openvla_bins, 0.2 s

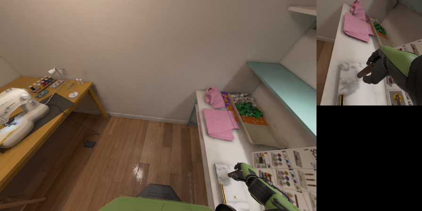R 450 390 607, 0 67 74, 63 -58 52, 39, tips 15 20 124, 24 74 125, 6 74 125, -10 40 66. Base. Head 5 48. Camera 1576, 0 -67 -74

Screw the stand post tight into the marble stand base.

128 128 128 126 110 107 103 128 128 128 128 128 128 128 128 128 128 128 128 128 128 128 128 128
